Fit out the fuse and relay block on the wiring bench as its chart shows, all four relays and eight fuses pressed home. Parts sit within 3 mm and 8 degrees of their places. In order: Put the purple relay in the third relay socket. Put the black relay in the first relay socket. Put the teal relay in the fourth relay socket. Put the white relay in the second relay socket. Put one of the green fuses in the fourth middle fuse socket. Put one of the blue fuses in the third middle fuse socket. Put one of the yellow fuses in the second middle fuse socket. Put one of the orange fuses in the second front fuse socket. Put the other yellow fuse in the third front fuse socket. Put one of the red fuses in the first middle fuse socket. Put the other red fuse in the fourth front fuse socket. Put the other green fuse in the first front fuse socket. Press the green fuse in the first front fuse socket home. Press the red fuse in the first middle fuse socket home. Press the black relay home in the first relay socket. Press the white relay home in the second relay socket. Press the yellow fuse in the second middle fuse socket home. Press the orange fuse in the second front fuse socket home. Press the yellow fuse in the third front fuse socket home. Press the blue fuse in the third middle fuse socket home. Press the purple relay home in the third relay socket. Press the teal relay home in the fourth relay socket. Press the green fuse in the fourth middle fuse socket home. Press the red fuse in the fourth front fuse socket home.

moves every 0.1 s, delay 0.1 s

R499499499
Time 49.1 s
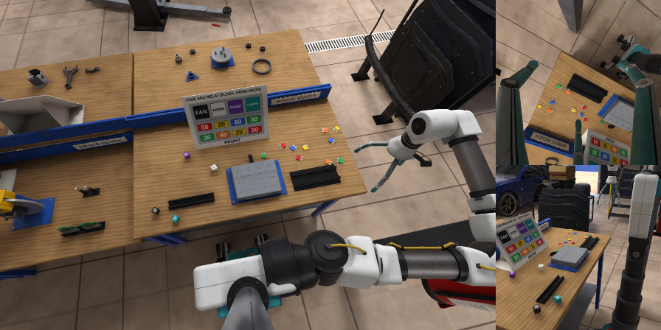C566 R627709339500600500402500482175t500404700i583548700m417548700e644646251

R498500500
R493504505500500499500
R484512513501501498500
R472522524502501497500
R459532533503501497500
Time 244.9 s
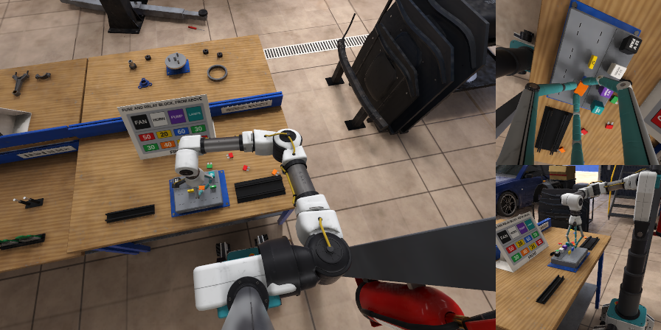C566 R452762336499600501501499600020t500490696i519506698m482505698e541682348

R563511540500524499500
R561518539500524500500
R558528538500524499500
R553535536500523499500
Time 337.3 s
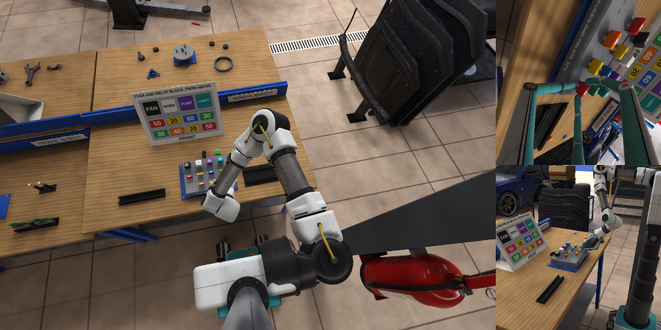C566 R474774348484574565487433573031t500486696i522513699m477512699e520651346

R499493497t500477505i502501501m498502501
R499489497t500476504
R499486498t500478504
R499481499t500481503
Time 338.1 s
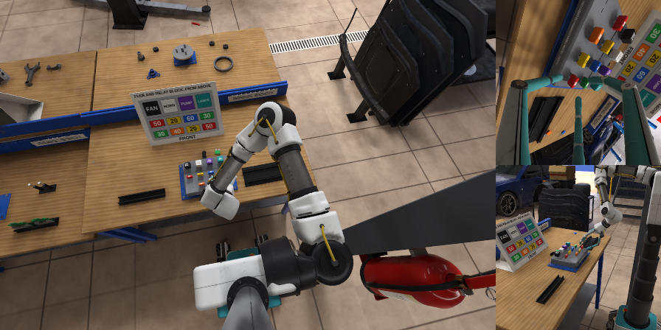C566 R474765348484575564489434574056t500456701i526515700m475515700e523643346

R495479521488526519500t500511498
R494484525486533523500
R493487528485536524500
R493490529485538524500e545514506
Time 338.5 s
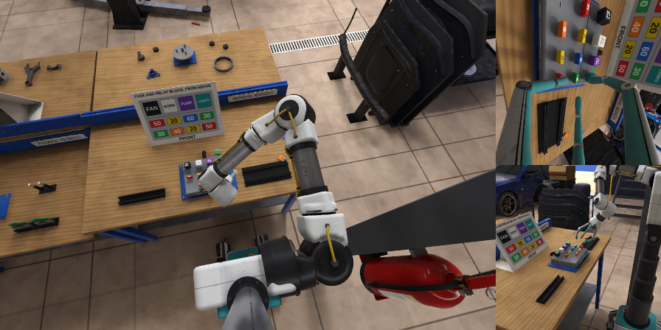C566 R472758355487580558527447580046t500470699i526515700m475515700e537641349

R492492530485539523500e538516504
R492494530485540522500
R491497531485541521500
R491498531485542519500
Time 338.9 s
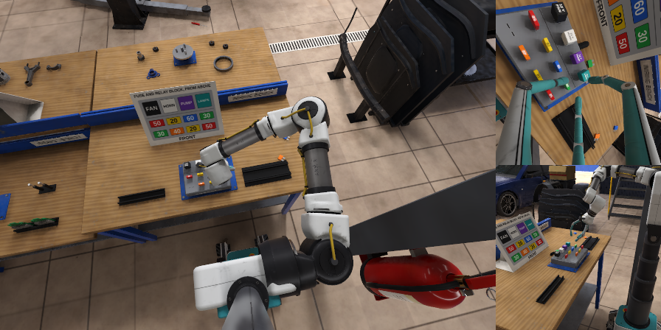C566 R470755364489587549571473564046t500470699i526515700m475515700e550645350

R491500531486542518500
R491501530486543517500
R492503530487543516500
R492505531487544514500
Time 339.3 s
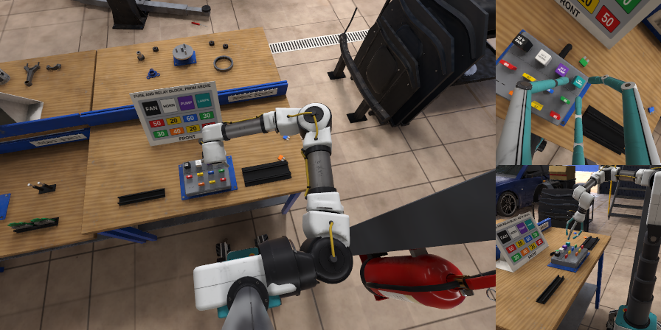C566 R467756374492592538597498524046t500470699i526515700m475515700e555654351

R492507531487544513500e495522500
R492509530488545512500e490521500
R492510529488545511500
R493513527488545509500
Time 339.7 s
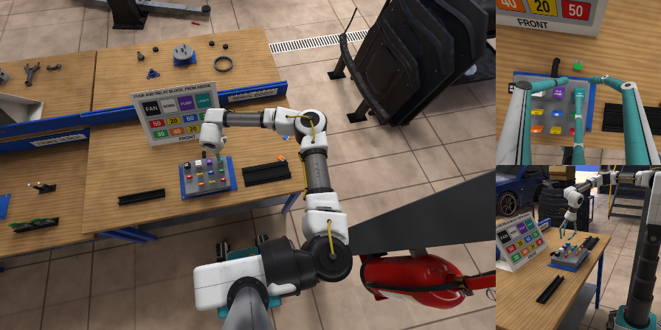C566 R465759383495596527595512473046t500470699i526515700m475515700e553661351

R493514526489546508500
R494517525489546506500
R494518523489547505500
R495520521490547504500
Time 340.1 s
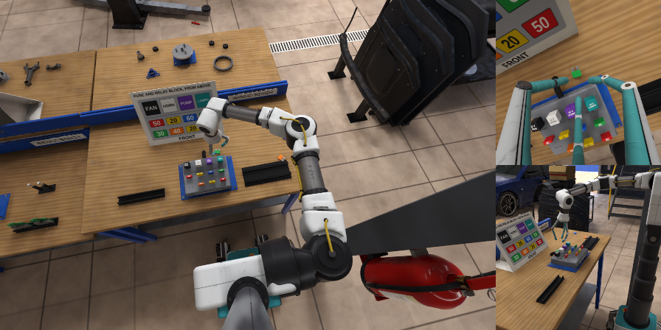C566 R463764391498599515567512427046t500470699i526515700m475515700e547668350

R495522518490546502500
R497524514491542501500
R498524510493536500500
R499523506495526500500
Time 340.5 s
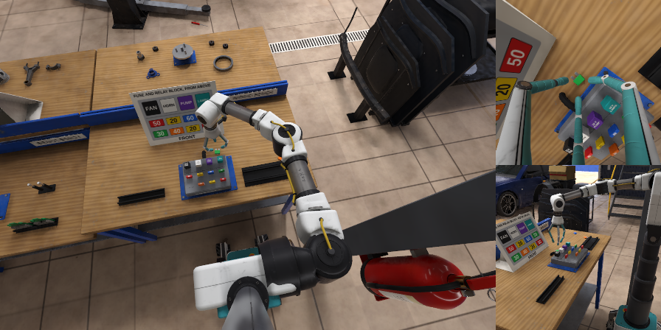C566 R462772396500600503522503403046t500470699i526515700m475515700e537675348

R499520503497517500500
R499513501499509500500
hold
hold
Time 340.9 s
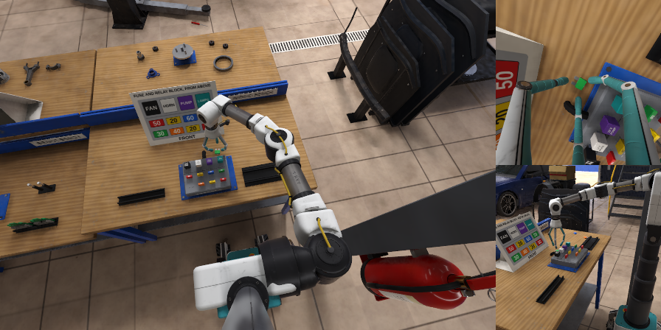C566 R462778398500600499502499400046t500470699i526515700m475515700e531681346

hold
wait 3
R498504499500498500500
R497509500500497500500
R496516500
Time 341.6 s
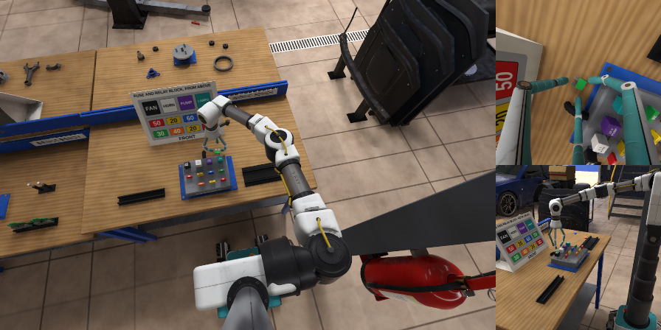C566 R462778398501600499502499400046t500470699i526515700m475515700e531681346

R496519500
R497518498501499500500
R499515498t500502500i497498499m503498499
R500510498t500508500i492495499m508495499
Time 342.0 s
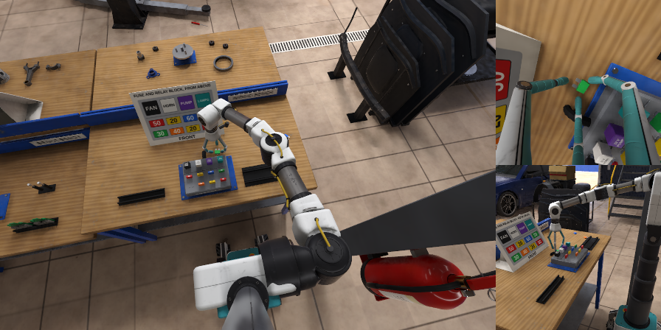C566 R461784398500600499505499400046t500470699i526515700m475515700e527684344

R500507499t500511500i490494500m509494500
Rt500503499i496498499m504498499
R500504499t500504498i491496497m509495497
Rt500507497i486493495m514492495
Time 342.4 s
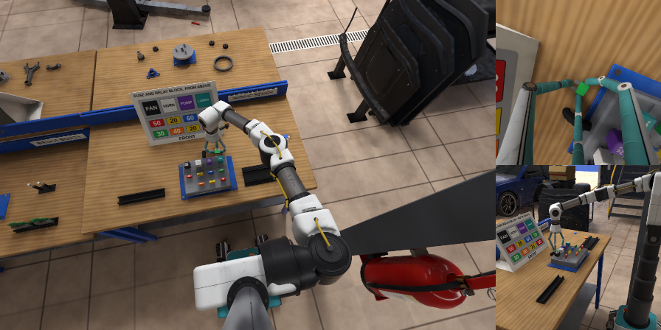C566 R461786399500600500505500400031t500480699i520511699m480511699e526686344

Rt500508498i486493496m514492496
hold
R501503500500500499500
R501501500
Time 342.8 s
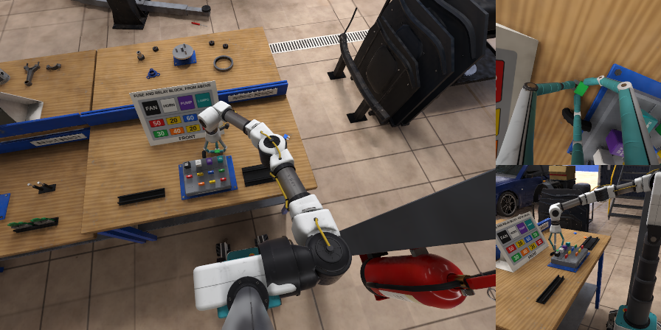C566 R461787399500600500505500400023t500486696i519508698m482507698e526686344

R501499499
R500493500
R500488500
R499488499
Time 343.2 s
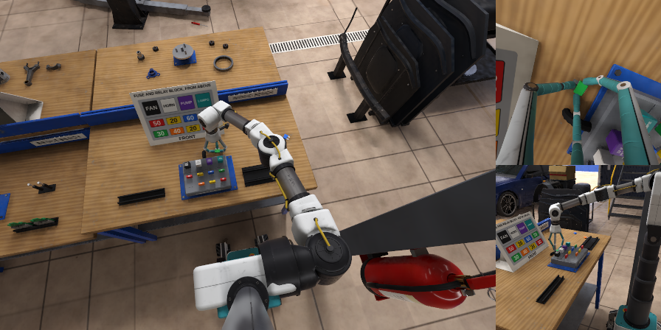C566 R461787399501600499505499400022t500487696i519506698m482506698e526686344

R499491498
hold
hold
hold
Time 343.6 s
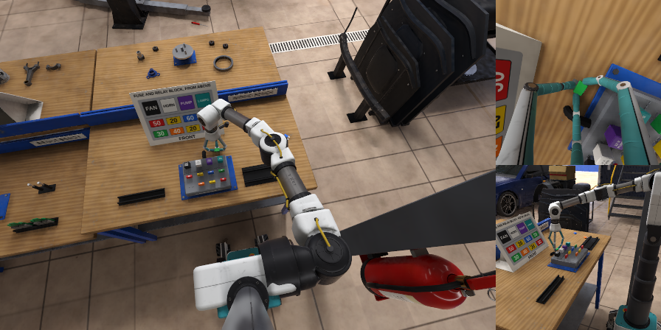C566 R461784399501600499505499400021t500487696i519506698m481505698e526684344

R505492497500497500500
R512487496500492500500
R523484496500483500500
R531486495500474500500
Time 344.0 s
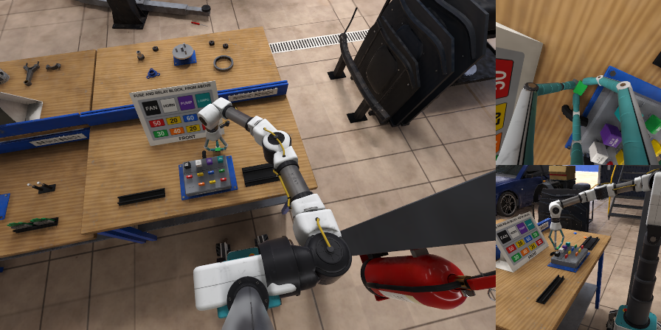C566 R464782398501600500510500401021t500487696i519506698m481505698e530683345

R539490495500465500500
R543494494500460500500
R546499494499457500500
R546504493499457500500
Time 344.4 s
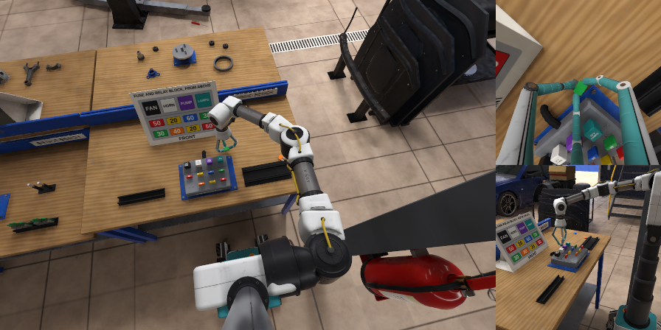C566 R476779397501600501547500412021t500487696i519506698m481505698e544680348

R541509493499461500500
R535513493499466500500
R525516495500477500500
R516516497500487500500
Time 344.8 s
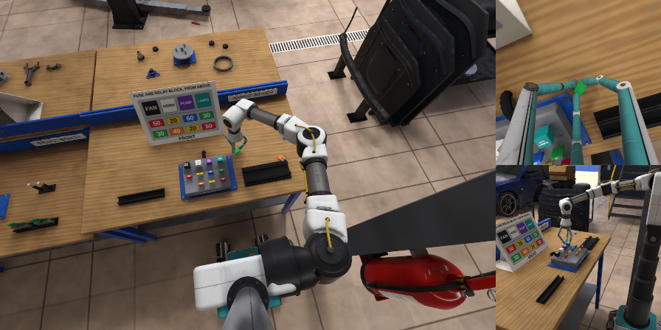C566 R489782395501600500580500440021t500487696i519506698m481505698e558680348

R508513498
R503508499
Rt500496501i492500498m509500498
R499499498t500489502i500505500m500506500
